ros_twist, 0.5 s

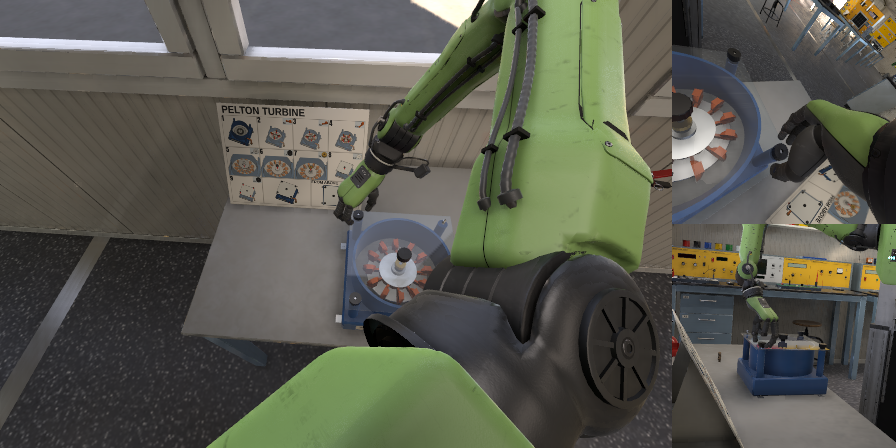R 391 -329 177, 3 -11 -99, 11 99 -11, 40, tips 15 19 124, 24 74 126, 6 74 125, -10 40 66. Base. Head -37 57. Camera 106 -42 751, 43 -33 -84, -61 -80 0

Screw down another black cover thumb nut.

twist: {linear: {x: 0.000, y: 0.000, z: 0.000}, angular: {x: 0.00, y: 0.00, z: 0.01}}
gripper: {position: 0.030}
thumb: {thumb_x: 0.002, thumb_y: 0.009, thumb_z: 0.000}
index: {index_x: 0.000, index_y: -0.013, index_z: 0.000}
middle: {middle_x: 0.000, middle_y: -0.011, middle_z: 0.001}
ring: {ring_x: 0.000, ring_y: 0.000, ring_z: 0.000}
cmd_vel: {linear: {x: 0.000, y: 0.000}, angular: {z: 0.000}}
head: {pan: 0.00, tilt: 0.00}
